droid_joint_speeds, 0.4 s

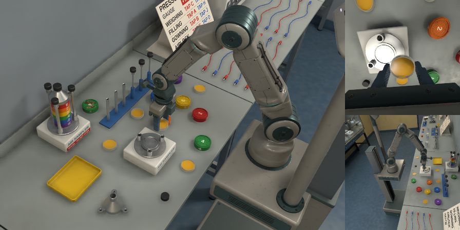R joints -29 27 -19 125 17 31 -4, 455 83 150, 0 -1 -100, 0 -100 1, 54. Torso joints 585. Base. Camera -51 996 1249, 32 -63 -71, -85 -52 8

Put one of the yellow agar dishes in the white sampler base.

[-0.17, 0.17, 0.07, -0.15, 0.04, -0.02, 0.21, 0.55, 0.000, 0.000, 0.000, 0.000]
